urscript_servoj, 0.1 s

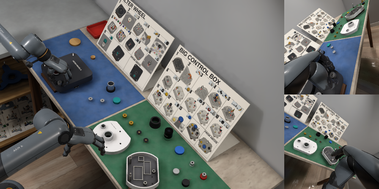R joints 74 121 -61 120 -78 59 -156, 465 -318 1073, 0 0 -100, 100 0 0, 96, tips 17 -13 122, 29 106 123, 6 107 125, -18 107 121. L joints 57 97 -66 144 58 -48 53, 481 181 928, 0 0 -100, -92 40 0, 27, tips 16 -25 123, 25 -69 124, 6 -69 124, -13 -40 67. Torso joints 580. Base. Camera 291 -1117 2180, 30 64 -71, 93 -35 8
servoj([1.2851, 2.1043, -1.0572, 2.1018, -1.3599, 1.0377, -2.7178]) # right
rq_move(0) # right
set_thumb([0.017, -0.013, 0.122]) # right
set_index([0.029, 0.106, 0.123]) # right
set_middle([0.006, 0.107, 0.125]) # right
set_ring([-0.018, 0.107, 0.121]) # right
servoj([0.9967, 1.6872, -1.1436, 2.5095, 1.0158, -0.8411, 0.9279]) # left
rq_move(183) # left
set_thumb([0.016, -0.025, 0.123]) # left
set_index([0.025, -0.069, 0.124]) # left
set_middle([0.006, -0.069, 0.124]) # left
set_ring([-0.013, -0.040, 0.067]) # left
set_torso([0.580])
set_base([0.000, 0.000, 0.0000])

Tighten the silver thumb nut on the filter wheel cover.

servoj([1.2812, 2.1054, -1.0617, 2.1060, -1.3641, 1.0286, -2.7155]) # right
servoj([0.7132, 1.6049, -0.8501, 2.5096, 0.9534, -0.9725, 0.9859]) # left
rq_move(181) # left
set_ring([-0.013, -0.040, 0.066]) # left
set_torso([0.583])
